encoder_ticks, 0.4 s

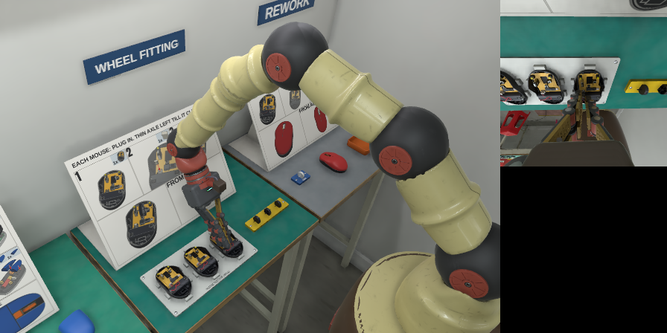R joints 2 49 13 84 3 66 3, 535 -3 45, -54 7 -84, -12 -99 0, 5. Torso joints 258. Base. Camera 149 563 910, 38 -65 -66, -82 -56 8
2072,2604,2200,3005,2085,2800,2081,5,258,0,0,2048

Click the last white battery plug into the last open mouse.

2072,2609,2201,3001,2082,2799,2046,5,258,0,0,2048
